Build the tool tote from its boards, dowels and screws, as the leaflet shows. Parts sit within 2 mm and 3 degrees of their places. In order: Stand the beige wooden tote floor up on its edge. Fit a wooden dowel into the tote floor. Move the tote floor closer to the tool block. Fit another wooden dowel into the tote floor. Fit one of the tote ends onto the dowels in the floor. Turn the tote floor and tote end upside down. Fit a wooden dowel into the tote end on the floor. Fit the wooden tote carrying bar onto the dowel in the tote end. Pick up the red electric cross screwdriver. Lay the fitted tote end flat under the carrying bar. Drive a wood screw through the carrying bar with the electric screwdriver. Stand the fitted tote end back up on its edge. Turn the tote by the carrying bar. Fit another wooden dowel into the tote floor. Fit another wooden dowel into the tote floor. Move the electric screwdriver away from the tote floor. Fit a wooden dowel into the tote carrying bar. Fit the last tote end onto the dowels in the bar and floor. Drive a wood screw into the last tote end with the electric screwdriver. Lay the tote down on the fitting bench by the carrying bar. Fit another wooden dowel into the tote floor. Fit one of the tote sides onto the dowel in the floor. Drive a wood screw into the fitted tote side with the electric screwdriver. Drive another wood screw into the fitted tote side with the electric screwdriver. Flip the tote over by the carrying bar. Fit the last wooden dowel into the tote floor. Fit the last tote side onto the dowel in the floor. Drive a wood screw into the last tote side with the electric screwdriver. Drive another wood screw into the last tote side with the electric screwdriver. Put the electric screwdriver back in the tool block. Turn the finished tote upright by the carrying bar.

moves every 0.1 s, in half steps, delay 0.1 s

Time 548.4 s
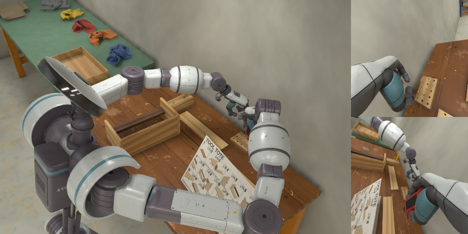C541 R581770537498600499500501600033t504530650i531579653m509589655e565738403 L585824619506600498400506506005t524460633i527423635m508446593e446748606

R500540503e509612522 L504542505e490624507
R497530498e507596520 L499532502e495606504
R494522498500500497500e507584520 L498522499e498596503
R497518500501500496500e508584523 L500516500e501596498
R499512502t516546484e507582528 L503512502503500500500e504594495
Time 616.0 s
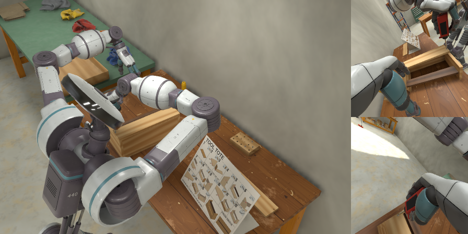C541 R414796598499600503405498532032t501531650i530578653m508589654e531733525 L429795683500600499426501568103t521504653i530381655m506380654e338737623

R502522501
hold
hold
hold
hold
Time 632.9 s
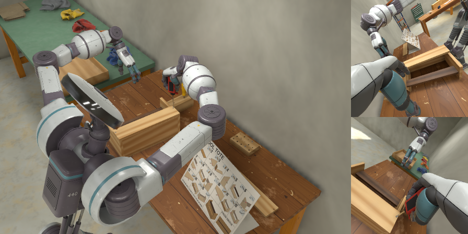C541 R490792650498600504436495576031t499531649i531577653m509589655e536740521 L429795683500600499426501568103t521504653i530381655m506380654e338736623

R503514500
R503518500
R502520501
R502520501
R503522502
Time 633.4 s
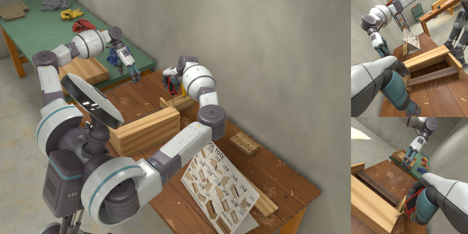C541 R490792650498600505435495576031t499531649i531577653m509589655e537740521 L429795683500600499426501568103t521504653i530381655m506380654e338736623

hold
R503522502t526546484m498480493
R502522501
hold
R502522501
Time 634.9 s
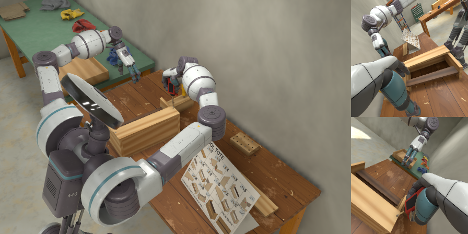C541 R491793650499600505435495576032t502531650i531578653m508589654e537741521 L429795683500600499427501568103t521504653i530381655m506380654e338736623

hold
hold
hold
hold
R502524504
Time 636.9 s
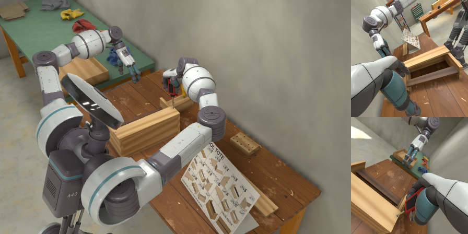C541 R490794650499600505435495576032t502531650i531578653m508589654e537742521 L429795683500600499426501568103t521504653i530381655m506380654e338736623

R502526504
hold
R503524502
R503524502
hold
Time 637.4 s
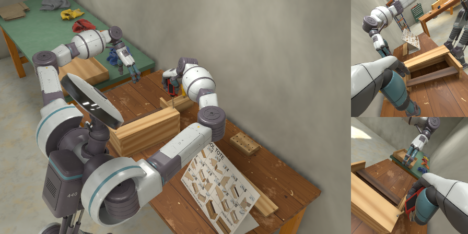C541 R490795650499600505435495576032t502531650i531578653m508589654e536742521 L429795683500600499426501568103t521504653i530381655m506380654e338736623

hold
R502526501
hold
hold
hold
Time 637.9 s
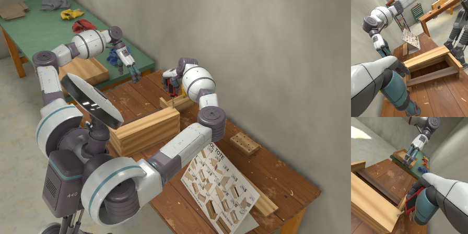C541 R490795650499600505435495576032t502531650i531578653m508589654e537742521 L429795683500600499427501568103t521504653i530381655m506380654e338736623

hold
hold
hold
hold
hold
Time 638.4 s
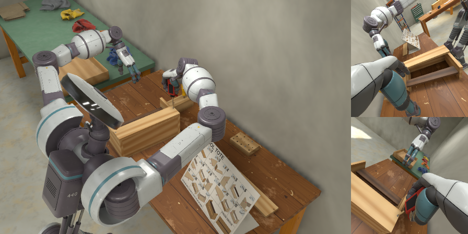C541 R490795650499600505435495576032t502531650i531578653m508589654e537742521 L429795683500600499426501568103t521504653i530381655m506380654e338736623

R503524502
hold
R503526502
hold
hold
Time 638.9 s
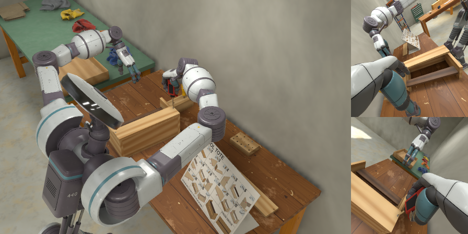C541 R490795650499600505435495576032t502531650i531578653m508589654e537743521 L429795683500600499426501568103t521504653i530381655m506380654e338736623

hold
hold
hold
hold
hold
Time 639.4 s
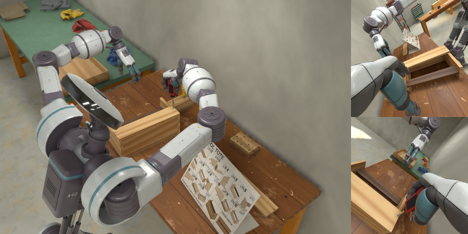C541 R490795650499600505435495576032t502531650i531578653m508589654e537743521 L429795683500600499426501568103t521504653i530381655m506380654e338736623

R502526504
hold
hold
hold
hold
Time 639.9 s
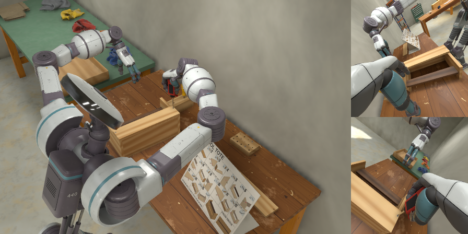C541 R490795650499600505435495576032t501531650i531578653m508589655e536743521 L429795683500600499427501568103t521504653i530381655m506380654e338736623

hold
hold
hold
hold
R502524501
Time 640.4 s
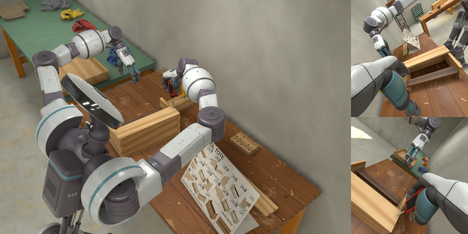C541 R490796650499600505435495576032t501531650i531578653m508589655e536743521 L429795683500600499426501568103t521504653i530381655m506380654e338736623

hold
hold
R503524502
R503526502
hold
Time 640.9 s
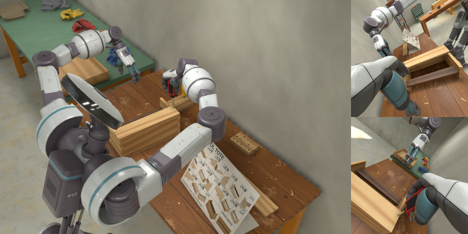C541 R490796650499600505435495576032t501531650i531578653m508589655e536743521 L429795683500600499426501568103t521504653i530381655m506380654e338736623

hold
hold
hold
hold
hold
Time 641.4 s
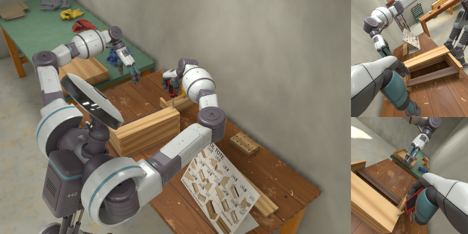C541 R490796650499600505435495576032t501531650i531578653m508589655e537743521 L429795683500600499426501568103t521504653i530381655m506380654e338736623

hold
hold
hold
hold
hold
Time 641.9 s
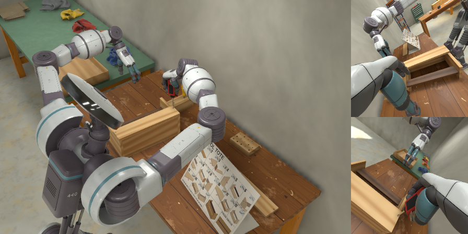C541 R490796650499600505435495575032t501531649i531577653m508590655e537743521 L429795683500600499426501568103t521504653i530381655m506380654e338736623

hold
R503526502
hold
hold
hold
hold
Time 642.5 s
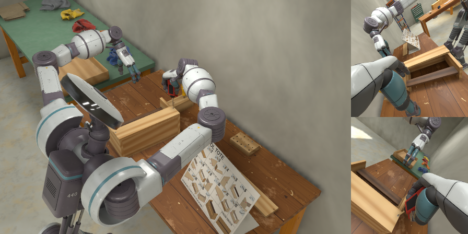C541 R490796650499600505434495575032t500531649i531578653m508590655e537743521 L429795683500600499426501568103t521504653i530381655m506380654e338736623

hold
R503524502
hold
hold
hold
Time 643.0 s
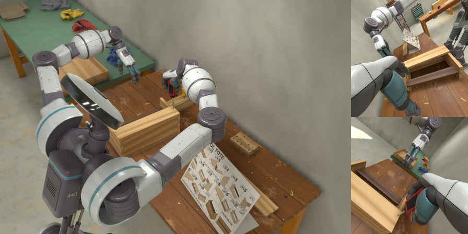C541 R490796650499600505434495575031t500531649i531577653m508590655e537743521 L429795683500600499426501568103t521504653i530381655m506380654e338736623

R503526502
hold
hold
hold
hold
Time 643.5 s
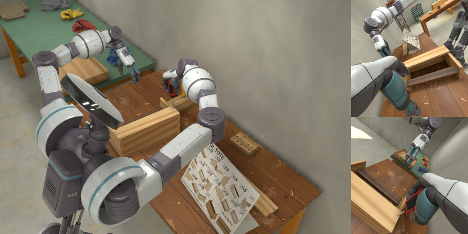C541 R490796650499600505434495575031t500532649i531577653m508590655e537743521 L429795683500600499426501568103t521504653i530381655m506380654e338736623

hold
hold
hold
R503524502
hold
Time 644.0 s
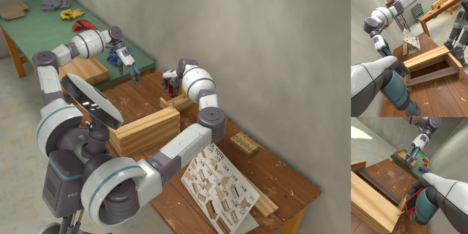C541 R490796650499600505434495575031t500532649i531577653m508590655e537743521 L429795683500600499426501568103t521504653i530381655m506380654e338736623

hold
R505508504
R505492504
R502476504
R500462500
R498454499t516547482m499482494
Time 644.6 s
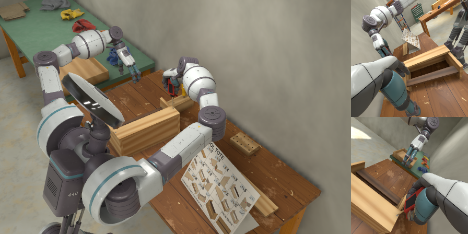C541 R491793651498600504435496576034t508530651i531580654m507588655e537742521 L429795684500600498427501568103t521504653i530381655m506380654e338736623

R500456497
R500472500t513547482i498473489
Re500490500
Rt512547482
hold
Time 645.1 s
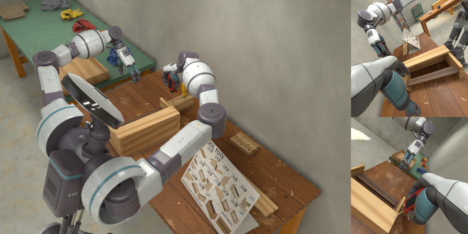C541 R491786650498600504436496576034t507530651i530581654m506588655e536738521 L429795683500600499426501568103t521504653i530381655m506380654e338736623

hold
Rt513546483m501481494 Le500488500
hold
Rt512546483e500496500 Le503480500
Le506480499
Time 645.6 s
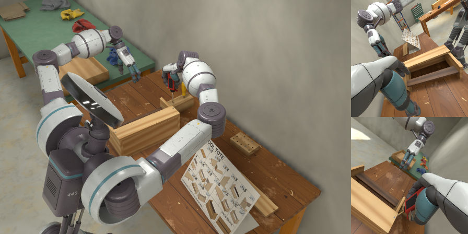C541 R491786650498600504436496576033t504531650i530580653m507589655e536737521 L429795683500600499426501568103t521504653i530381655m506380654e338735623

R500500500
hold
L500502497
Rt515544485
hold
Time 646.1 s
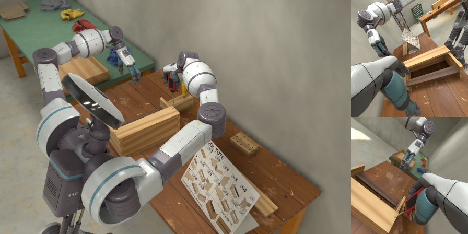C541 R491786650498600504436496576032t502531650i530579653m508589655e536738521 L429795683500600499426501568103t521504653i530381655m506380654e339732623

hold
hold
Rt514544485i499475490m499480493
hold
hold
hold
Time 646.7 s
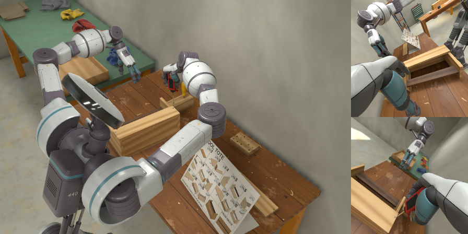C541 R491786650498600504436496576032t500531649i530579653m507590655e536738521 L429795683500600499426501568103t521504653i530381655m506380654e339733623

R500480500 L505506484500504500500t500496500i500503500m500504500
R504462495 L511512466502508501500t500492500i500507500m500507500
R522454474500504500500 L517520440502512501500t500489500i500510500m500510500
R543462449500506500500 L524526421501516498500t500489500i500511500m500511500
R562474429502510501500e568478426 L530532405501522498500t500495500i500505500m500505500
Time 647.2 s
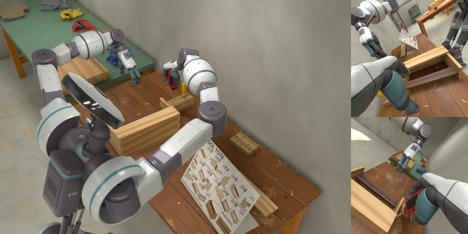C541 R492781649498600504436496577032t500531649i530578653m507590655e538735519 L431798677499600499430500571090t521497653i530387655m506386654e337734622

R572482419502512501500e572478414 L534532403501522498500t500495500i500505500m500505500
R577488413500512500500e569482410 L529536410500520500500t500496500i500503500m500501500
R574488413499512502500e563488408 L524538423498518499500t501480499i500513500m500507500
R573492415497512500500e557492406 L516550445498514499500t500499500i500501500m500502500e500518503
R574488418500512500500e551486408 L511556466498508499500
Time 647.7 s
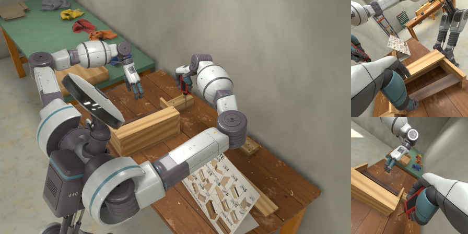C541 R510777629498600505444495583032t500531649i530578653m507589655e555730497 L438807654500600501443499582070t522486653i530397655m506394654e333737621

R574488418500512500500t514544485e545488409 L505566484
R573488415499512502500e541490404 L502564494
R574490413497512500500e536496407 L498554499
R573490415497512500500e532498407 L500540500
R572488416498512499500e527498406 L500522500
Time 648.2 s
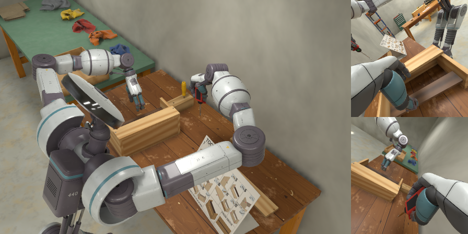C541 R528774607499600505454495589031t498532649i530578653m507590655e567728472 L439822650500600500446500584072t521488653i530396655m506396654e335740622

R572486416500512500500e523496405
R573488415499512502500e519496404
R575488416499512502500e515498406
R575488416497512500500e511500408 L498500499
R575490416498512499500e507502413
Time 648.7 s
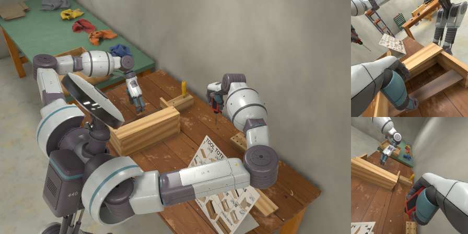C541 R547772586499600505464495593031t498532649i530578653m507590655e573728448 L439825650500600500446500584072t521488653i530396655m506396654e336740622

R574488418498512499500t517543486i500477490m500479492e503500408
R572490416500512500500e500500416
R573488415499512502500
R573484415498512499500
R573488415498512499500e491502421
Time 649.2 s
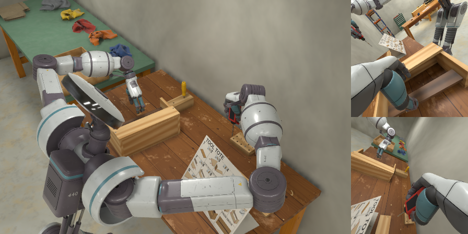C541 R566769564499600505474495596031t498532649i532577653m509590655e574729425 L439825650500600500446500584072t521488653i530396655m506396654e335740622

R572490416498512499500e489500424 Le502502501
R574488418500512500500e488504429
R572492416499512502500e487510430
R569486424500512500500e487508440
R560488430498510499500t518543486i498479491e487502450
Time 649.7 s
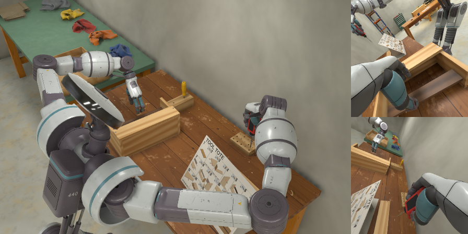C541 R585767543500600505485495599031t498532649i532577653m509590655e571731405 L439825650500600500446500584072t521488653i530396655m506395654e335741622

R544494448498508499500
R529492467498506499500
R514500485
hold
hold
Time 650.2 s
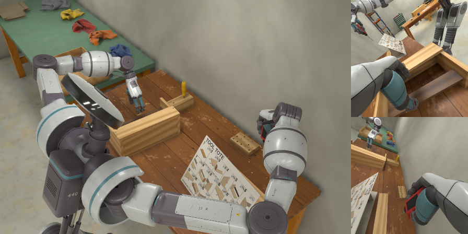C541 R596766531500600505491495599031t499532649i531577653m509590655e568732397 L439825650500600500446500584072t521488653i530396655m506395654e335740622

hold
L501516498500502500500
L503534500
R500498500 L502552501
L500558503
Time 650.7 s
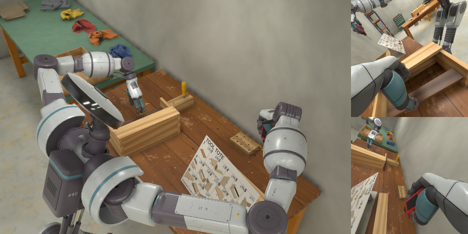C541 R596765531501600504491496600031t499532649i531577653m509590655e569732397 L440828649500600500447500585072t521488653i530396655m506395654e337741623

L500562500
L498560499
L498560499
L498558499
L500550500
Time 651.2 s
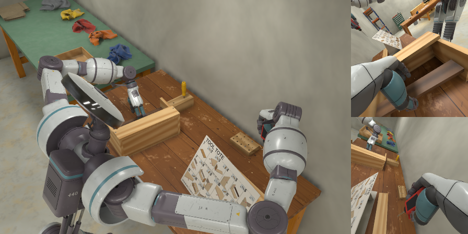C541 R596765531501600504491496600031t499532649i531577653m509590655e569732397 L440843650500600500447500585072t521488653i530396655m506395654e341744625

Rt519543486i498478491 L500538500
L500520500
hold
hold
hold
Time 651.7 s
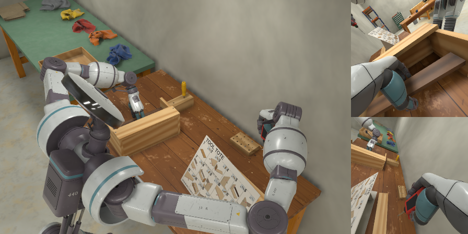C541 R596765531501600504491496600031t500531649i531578653m509589655e569732397 L440852650500600500447500585072t521488653i530396655m506395654e343746626

hold
L499500502t500497500i500504500m500503500
Lt500495500i500505500m500505500
Li500505500
Lt500495500i500505500m499505500
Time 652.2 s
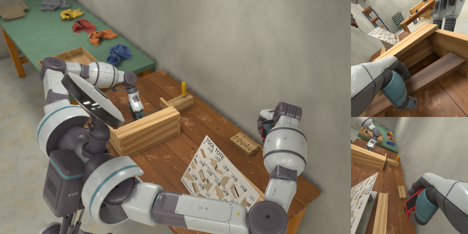C541 R596766531501600504491496600032t500531649i531578653m509589655e569732397 L440851650500600500447500585065t522485653i530400655m506399654e343746626

Lt500496500i500505500m499505500
Lt500496500i500505500
Lt500496500i500505500m500504500
Lt500496500i500505500m500504500
Lt500496500i501500500m500504500
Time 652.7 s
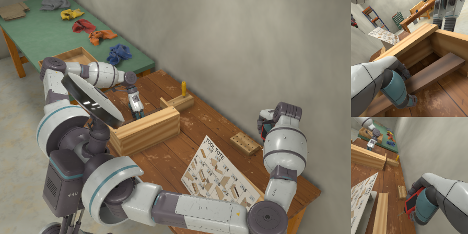C541 R596765531501600504491496600032t500531649i531578653m509589655e569732397 L440851650500600500447500585053t522479653i530406655m505405654e343746626

Lt500496500i500499500m500504500
Lt500496500i500499500m500499500
Lt500496500
Lt500496500
Lt500493499i500506499m501504499
